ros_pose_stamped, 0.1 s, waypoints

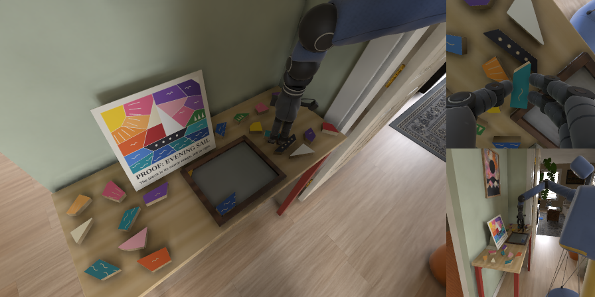R 728 -124 74, 0 -1 -100, -89 45 0, 22, tips 0 -23 176, 15 21 178, -15 22 178. Base. Camera 308 216 629, 57 -21 -80, -26 -96 7
pose: {position: {x: 0.7281, y: -0.1235, z: 0.0738}, orientation: {x: 0.525, y: -0.851, z: 0.002, w: 0.001}}
gripper: {position: 0.0219}
thumb: {thumb_x: 0.0000, thumb_y: -0.0230, thumb_z: 0.1763}
index: {index_x: 0.0152, index_y: 0.0213, index_z: 0.1785}
middle: {middle_x: -0.0152, middle_y: 0.0215, middle_z: 0.1780}
base: {forward: 0.0000, left: 0.0000, turn_left: 0.000}

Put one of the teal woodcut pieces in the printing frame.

pose: {position: {x: 0.6772, y: -0.0498, z: 0.0740}, orientation: {x: 0.646, y: -0.763, z: 0.001, w: 0.003}}
gripper: {position: 0.0071}
thumb: {thumb_x: 0.0000, thumb_y: -0.0147, thumb_z: 0.1734}
index: {index_x: 0.0152, index_y: 0.0151, index_z: 0.1762}
middle: {middle_x: -0.0152, middle_y: 0.0144, middle_z: 0.1760}
